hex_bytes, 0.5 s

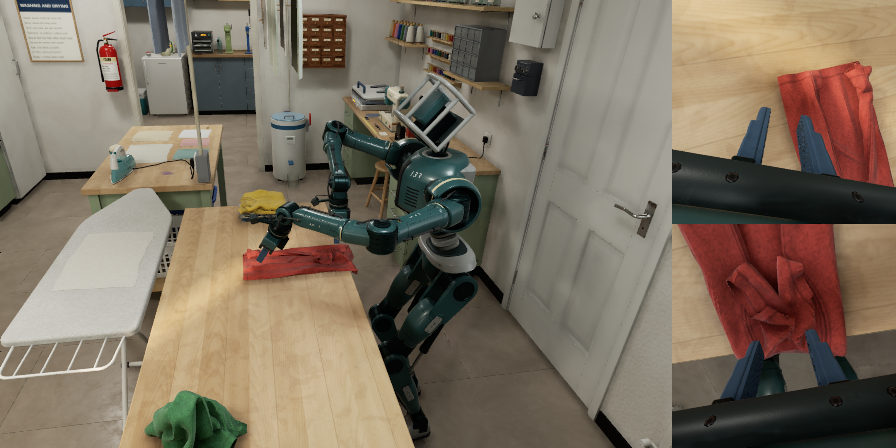R 17 819 1492, -6 99 -8, -19 7 98, 45. L -223 788 1302, -45 86 24, 26 -12 96, 29. Base. Camera 1790, 1 46 89, 100 -2 0

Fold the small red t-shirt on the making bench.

BD193675892591483B97083383083C72D79853D970800800800
